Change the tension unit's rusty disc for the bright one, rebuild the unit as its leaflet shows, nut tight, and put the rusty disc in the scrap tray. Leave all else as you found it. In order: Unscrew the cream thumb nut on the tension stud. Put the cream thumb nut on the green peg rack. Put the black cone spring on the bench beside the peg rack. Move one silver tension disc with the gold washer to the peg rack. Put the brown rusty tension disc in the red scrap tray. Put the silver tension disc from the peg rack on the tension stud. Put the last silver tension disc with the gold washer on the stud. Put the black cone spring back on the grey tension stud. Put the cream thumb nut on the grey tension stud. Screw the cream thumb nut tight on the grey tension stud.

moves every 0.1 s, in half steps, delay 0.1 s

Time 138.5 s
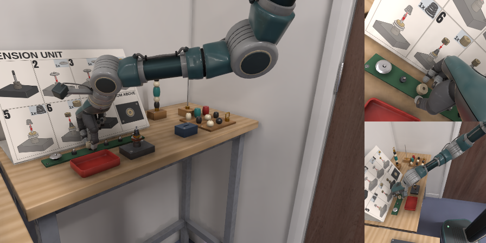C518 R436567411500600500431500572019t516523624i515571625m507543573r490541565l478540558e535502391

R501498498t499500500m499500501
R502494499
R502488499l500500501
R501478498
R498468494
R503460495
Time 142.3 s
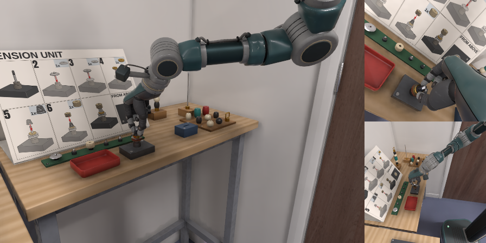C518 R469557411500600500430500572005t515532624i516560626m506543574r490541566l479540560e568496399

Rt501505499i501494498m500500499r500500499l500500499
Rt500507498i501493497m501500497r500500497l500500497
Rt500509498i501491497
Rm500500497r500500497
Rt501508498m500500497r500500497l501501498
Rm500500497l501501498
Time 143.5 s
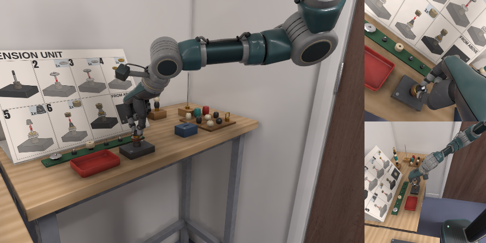C518 R469557411500600500430500572003t515533625i516558626m507544566r490541558l479541553e568496399

R499474498
R498468499
R498462499
R493460498
R482474503
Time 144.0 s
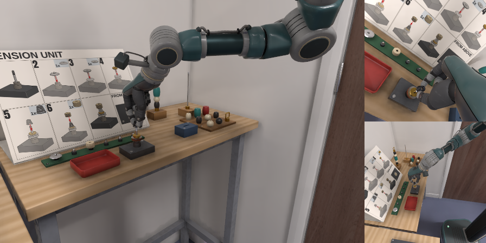C518 R468550412500600500430500571003t515533625i516558626m507545565r490542558l479541552e569493401

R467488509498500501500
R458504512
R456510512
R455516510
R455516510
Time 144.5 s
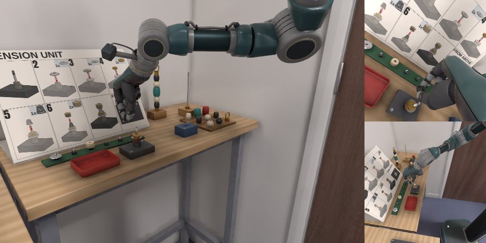C518 R460548414500600499430500572003t515533625i516558626m507545565r490542558l479541552e561495402

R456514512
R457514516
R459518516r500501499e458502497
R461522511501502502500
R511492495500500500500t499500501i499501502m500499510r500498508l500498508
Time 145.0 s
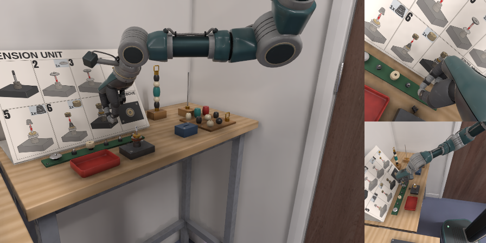C518 R449552418500600499430501572000t516539623i517552624m507545565r490542558l479541552e550497400

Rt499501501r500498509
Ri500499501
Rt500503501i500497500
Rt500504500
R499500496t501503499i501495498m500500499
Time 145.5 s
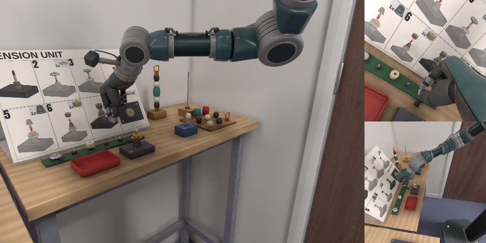C518 R451552418500600499430501572000t515539624i516553626m507544574r490540566l478539560e551497400

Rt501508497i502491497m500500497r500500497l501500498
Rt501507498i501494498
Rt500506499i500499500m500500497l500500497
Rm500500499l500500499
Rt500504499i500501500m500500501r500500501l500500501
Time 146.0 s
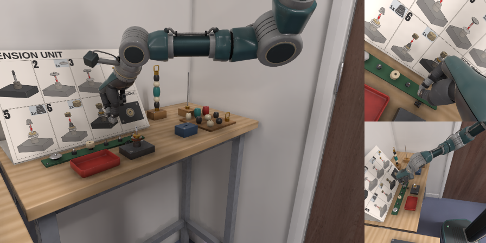C518 R451552418500600499430501572000t515539625i517549625m507544572r490540563l479539558e551497400

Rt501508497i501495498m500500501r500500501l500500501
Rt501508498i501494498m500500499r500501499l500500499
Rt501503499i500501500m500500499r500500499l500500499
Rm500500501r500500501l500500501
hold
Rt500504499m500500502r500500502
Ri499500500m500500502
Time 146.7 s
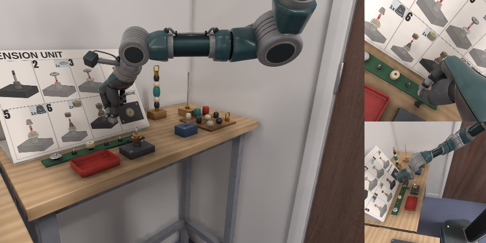C518 R451552418500600499430501572000t515539625i517550625m507544572r490540565l478539559e551497400

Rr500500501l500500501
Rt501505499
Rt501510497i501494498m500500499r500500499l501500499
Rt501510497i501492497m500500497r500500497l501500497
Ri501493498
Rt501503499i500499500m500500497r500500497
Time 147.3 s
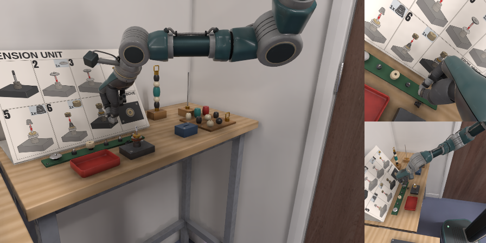C518 R451552418500600499430501572000t514540625i517550625m507544572r490540564l479539557e551497400

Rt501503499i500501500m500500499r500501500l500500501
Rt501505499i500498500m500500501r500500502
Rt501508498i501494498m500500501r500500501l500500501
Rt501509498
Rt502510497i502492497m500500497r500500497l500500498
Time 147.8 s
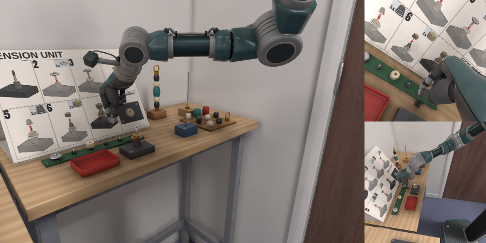C518 R451552418500600499430501572000t514541625i517551626m507544571r490540564l479539558e551497400

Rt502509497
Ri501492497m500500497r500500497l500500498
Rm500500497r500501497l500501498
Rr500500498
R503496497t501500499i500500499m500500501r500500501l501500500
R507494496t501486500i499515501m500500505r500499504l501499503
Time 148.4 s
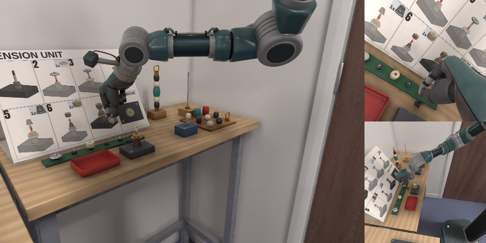C518 R451552418500600499430501572000t514541625i517552626m507544567r490541559l479540554e551497400

R513492494t501478500i499520501m500500506l500499504
R518490489501500502500i499519500m500500506l500499504
R525486487i499512499m500500502r500500502l500500502
R531486485499500502500m500500502r500500502l500500502
R535486484499500502500l500500501
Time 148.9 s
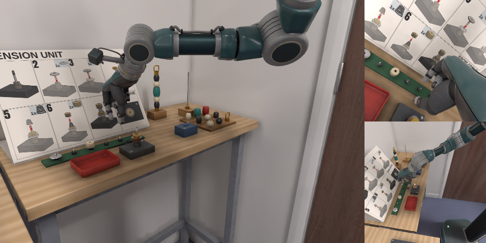C518 R454550416499600499430500572022t515521625i515572626m507543574r491540564l479539559e555496401

R541488482499500502500r500500502
R544490479499500502500
R546496479499500502500
R540508480499500504500
R531520485
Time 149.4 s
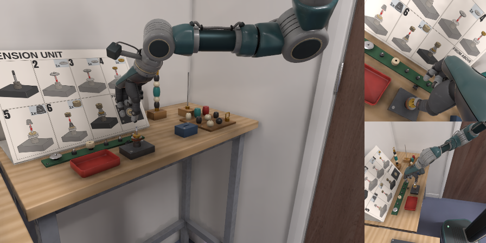C518 R464547412497600498430499572025t515519625i515575625m507544575r491540566l479539560e566494401

R519532493499500502500
R507538496499502502500
R502540499
R501540498499500502500
R502532499
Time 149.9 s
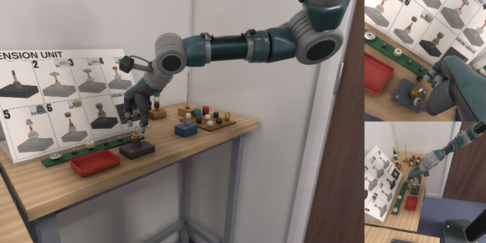C518 R468555411494600497431498572025t515519625i515575625m507544575r491540566l479539560e571495399

R501524498
R501514498501500502500
R501510498
hold
hold
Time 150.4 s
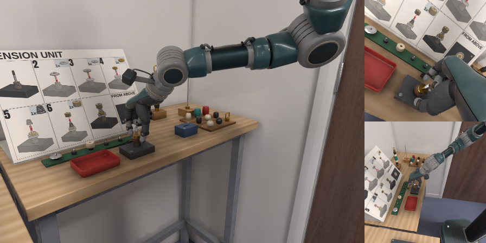C518 R468561411493600496431498572025t515519625i515575625m507544575r491540566l479539560e571497397

hold
Rt500504500i500497500
R499500498t500506500i500495500
hold
R499500496t500505500i500495500
Rt500505500i500495500
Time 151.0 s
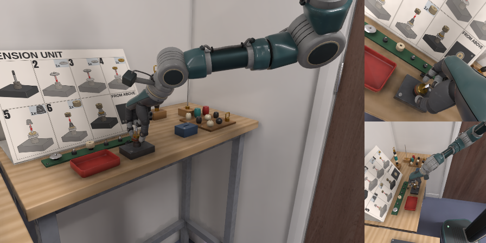C518 R468561412493600496431498572018t515524625i515570625m507543575r491540566l479539560e571497397

Ri500495500
Rt500499500i500495500
Ri500498500
Rt500506499i500496499m500500499r500500499l500500499
Rt501510498i501496499m500500497r500500497l500500497
Ri501496499l501500497
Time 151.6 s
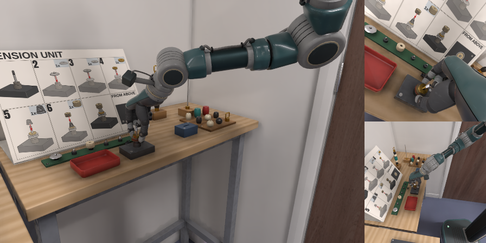C518 R468561411493600496431498572014t515525625i515565625m507544575r491540566l479539560e571497397

Ri501495499m500500497r500500497
Rm500500497r500500497l501501497
Rm500500497
Rm500500497r499501498
hold
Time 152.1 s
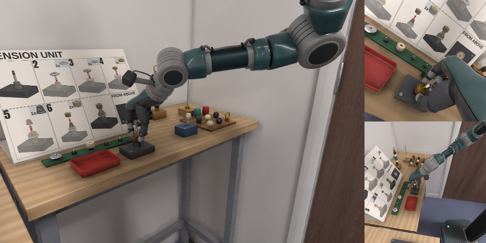C518 R468561411493600496431498572012t515528624i515566625m507544570r491540561l479540555e571497397

Rm500500497r499501498l499501499
hold
hold
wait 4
R501496496
R501494496
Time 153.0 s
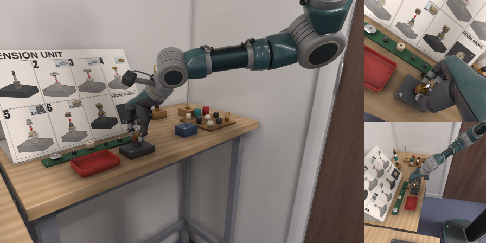C518 R468561411493600496431498572012t515528624i515565625m507544566r490541559l478541554e571497397

R501492496
R501490498
R501488498
R501490498
R501494496
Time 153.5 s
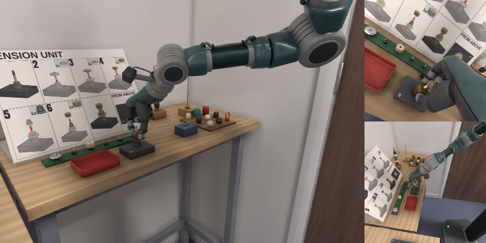C518 R469559411493600497431497572012t515528624i515566626m507544566r490541559l478541554e572496397

R501496496
hold
hold
Ri500495499r500501500l501500500
hold
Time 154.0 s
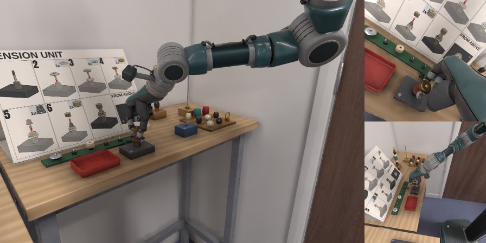C518 R469559411493600496431497572005t516533623i516562625m507544566r490541559l478541554e572496397

hold
Rt499502500
Rt499503500
hold
Rt500504499i500497499
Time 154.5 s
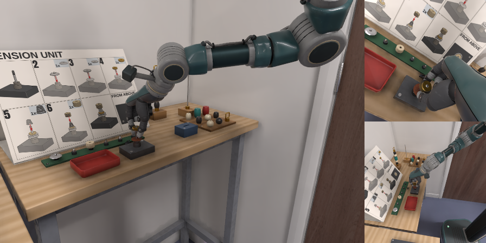C518 R469559411493600496431497572004t515534624i516561625m507544566r490542559l478541554e572496397

hold
hold
hold
R499498498
Ri500498500
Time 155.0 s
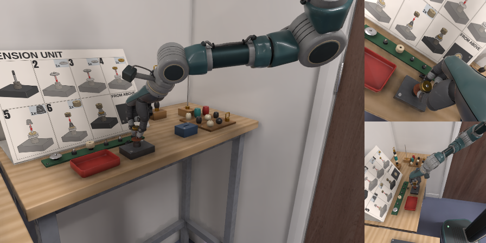C518 R469559411493600496431498572003t515534623i516560624m507544566r490542559l478541554e572496397

hold
Rt501503500
hold
Rt501504499i500497499
hold
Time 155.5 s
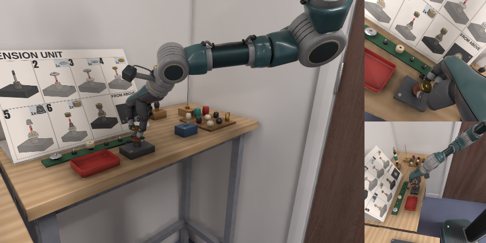C518 R469559411493600496431497572003t515534624i516560625m507544566r490542559l478541554e572496397

hold
hold
hold
hold
hold
Rt500504499
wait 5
R499502498t500502500i500499500
R499506498t501500500i500499500
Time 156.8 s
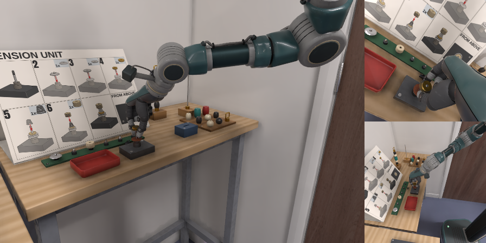C518 R469559411493600496431497572003t515534624i516560624m507544566r490542559l478541554e572496397

R499508498t500499500i500501500
R499508498t500497500i500502500
Rt500497500i500503500
Rt500497500i500504500
Rt500493500i500507500m500500502r500500502l500500502
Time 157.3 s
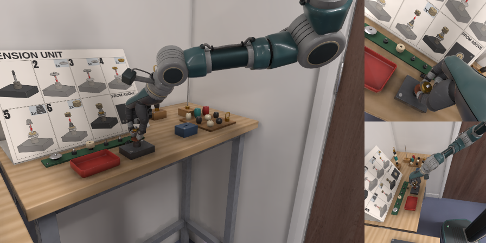C518 R468560411493600496431497572005t516532624i516561625m507544566r490542559l478541554e571497397

Ri499507501m500500505r500500503
Rt499494501r500500503
Rm499500506l500500502
Rm499500502r500500502
Rt500499500i500501500
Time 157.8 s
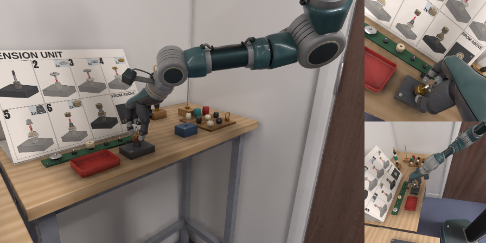C518 R468560411493600496431497572017t515524624i515569625m507543571r490541562l478541556e571497397

Rt500494501i499508501
Rt500482502i499520502m500500501r500500501
Rt501473500i500530499m500500502l500499501
Rt500471498i501524498r500499501l501498502
Rt500480496i501516496r500499501l501498502
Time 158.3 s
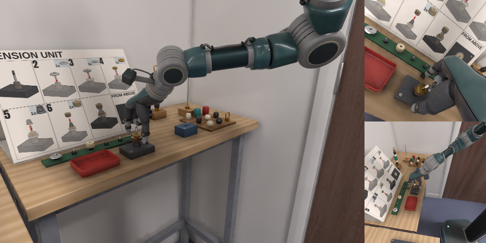C518 R468560411493600496431498572051t515503626i514594627m506543573r490541564l478540558e571497397

Rr500499501l501500501
Rt500497499i500504499r500500501l500500501
Rr500500501
Rt500506502i500491502
Rt500511501i500484502
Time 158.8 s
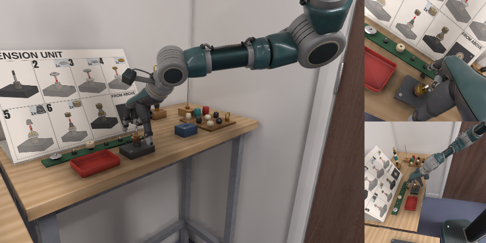C518 R468560411493600496431497572071t515488623i515606624m506543574r490540566l478539560e571497397

Rt500514501i500484498
Rt500511497i500488492
Rt500509493i500489485
Rt500511485i501490485
Rt501511485i500497493
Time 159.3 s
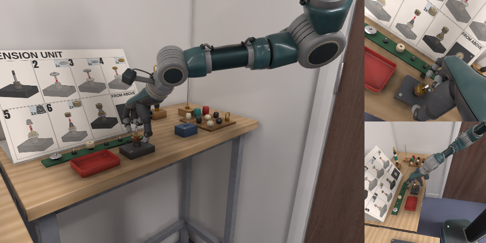C518 R468560411493600496431497572040t515507620i515581614m506543574r490540566l478539560e571497397

Rt501506491i501497496
Rt501505495
Rt499501500i500498499m500500499r500500499l501500499
Rt500501499i500500499m500500501r500499500l501500500
Ri500499500m500500501r500499500
Rt500502499i500496499m500500498r500500498l500500499
Rt500501499i500499500m500501500r500501500l500500501
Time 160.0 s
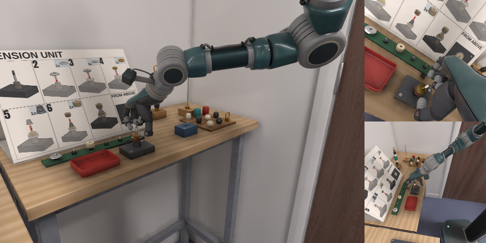C518 R468560411493600496431497572028t516517608i516576607m506543574r490540566l479539559e571497397

Rt500501499m500500501l500500501
Rm500500501r500500501l500500501
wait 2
R501500498i500499500
R501502498499500498500t500503499i500497499m500500498r500500498l500500498
R501506498501500496500t500502500i500498500m500500501r500500501l500500499
R501508496501500496500m500500501r500501500
